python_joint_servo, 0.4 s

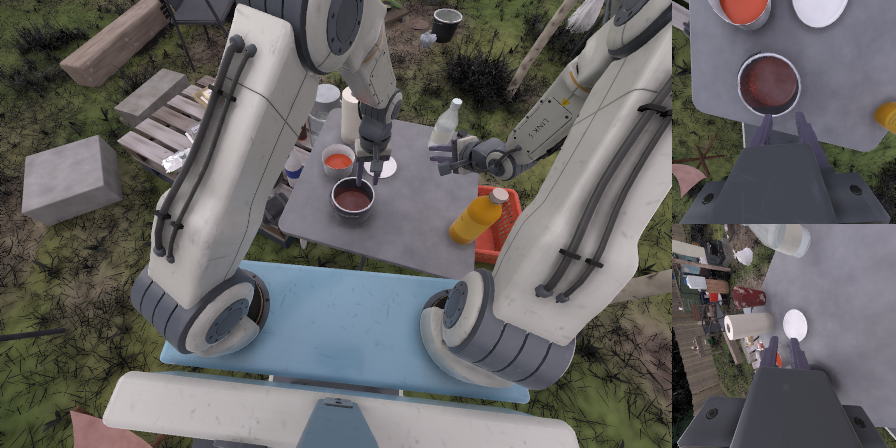R joints 19 40 128 126 40 -77, 757 -220 220, 67 31 -67, -61 -28 -74, 17. L joints -30 43 102 0 36 40, 668 -38 187, 0 0 -100, 17 -99 0, 34. Torso joints 730. Camera 224 6 752, 47 4 -88, 10 -100 0
right.servo_j([0.340, 0.692, 2.240, 2.201, 0.701, -1.342])
right.gripper.move(0.017)
left.servo_j([-0.522, 0.748, 1.772, 0.000, 0.623, 0.694])
left.gripper.move(0.034)
torso.move(0.730)

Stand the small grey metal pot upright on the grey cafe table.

finish()
